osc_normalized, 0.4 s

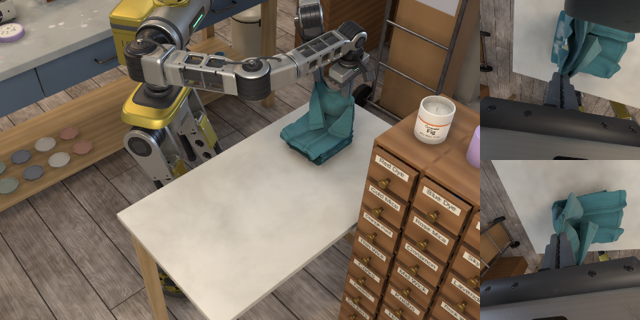R 550 5 220, 2 19 -98, -52 -84 -18, 3. L 458 61 218, 16 11 -98, -53 -83 -17, 3. Base. Camera 641 -1245 1139, -23 68 -70, 96 29 -2

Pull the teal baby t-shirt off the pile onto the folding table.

[0.088, 0.139, 0.081, 0.037, -0.026, -0.022, 0.90, 0.096, 0.141, 0.078, 0.033, -0.026, -0.015, 1.00, 0.000, 0.000, 0.000]
